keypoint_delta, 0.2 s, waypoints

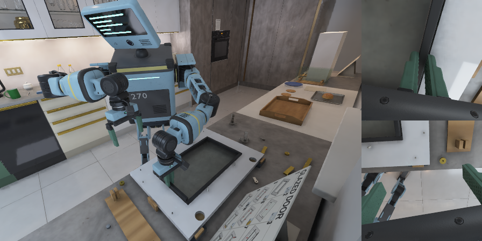R -225 348 543, 4 100 -3, -60 0 -80, 110. L -75 549 481, 0 100 0, -73 0 -68, 11. Base. Camera 610, -2 47 88, 100 5 0

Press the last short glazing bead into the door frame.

R500500500 L499504500508500507492500493 B500500500
